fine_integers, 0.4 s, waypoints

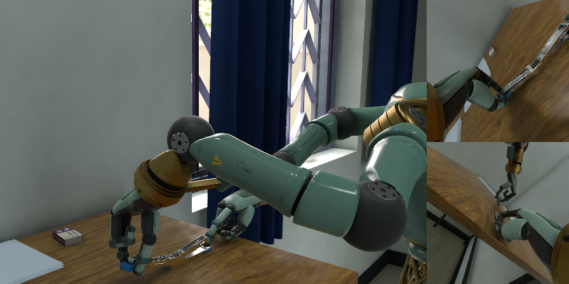R 322 285 -12, 7 44 -90, 15 88 44, 0, tips 28 65 79, 24 92 102, 4 33 54. L 320 494 32, 0 16 -99, -100 0 0, 7, tips 13 -23 104, 13 -50 106, 6 -37 53. Camera -118 864 291, 62 -77 -16, -78 -62 0
32218,28461,-1237,2523,30119,7006,0,2773,6543,7928,2398,9224,10174,435,3334,5403,32018,49437,3247,-21324,21400,1755,729,1325,-2331,10430,1337,-4964,10579,574,-3676,5321

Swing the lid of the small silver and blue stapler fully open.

32210,28446,-1316,2494,30112,6972,0,2772,6602,7947,2397,8925,10374,433,3336,5393,31986,49601,1448,-21130,21197,2097,0,1351,-3290,10185,1482,-3869,10198,568,-3676,5309
